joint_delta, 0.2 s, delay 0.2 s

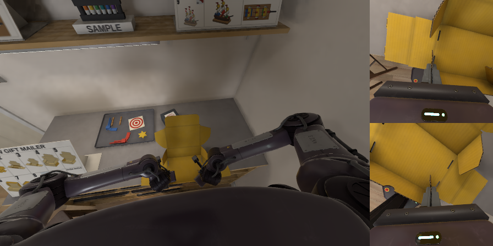R joints 60 41 -118 118 -47 -54 -61, 273 -131 863, 23 0 -97, 55 -82 13, 2. L joints 36 34 -88 111 -63 -63 -27, 285 68 865, 23 -1 -97, 8 -100 3, 2. Torso joints 886. Base. Head -9 54. Camera 126 -11 1587, 57 -9 -81, -15 -99 0

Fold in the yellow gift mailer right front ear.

R523473465498509503405498 L501501499499500501497498 B500500500
